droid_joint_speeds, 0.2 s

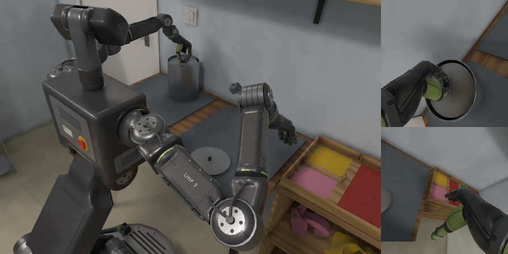R joints 111 105 -76 132 -97 92 -138, 309 -429 1070, 0 0 -100, 96 -29 0, 96, tips 15 -12 123, 21 106 124, 4 106 125, -13 107 122, -28 104 102. L joints 96 30 -88 42 98 -65 -12, 686 267 1009, -7 0 -100, -92 38 6, 8, tips 15 -35 124, 23 -57 123, 6 -58 123, -10 -43 56, -22 -42 51. Torso joints 381. Base. Camera -352 -688 1611, 61 53 -59, 66 -75 2

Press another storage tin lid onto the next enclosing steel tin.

[0.00, 0.01, 0.00, 0.00, 0.00, -0.01, -0.01, 0.00, 0.000, 0.000, 0.000, 0.000, 0.000, 0.000, 0.000, 0.000, 0.000, 0.000, 0.000, 0.000, 0.000, 0.000, 0.000, 0.06, -0.06, 0.03, -0.09, 0.00, -0.08, -0.02, 1.00, 0.000, 0.000, 0.000, 0.000, 0.000, 0.000, 0.000, 0.000, 0.000, 0.000, 0.000, 0.000, 0.000, 0.000, 0.000, 0.000, 0.000, 0.000, 0.00]
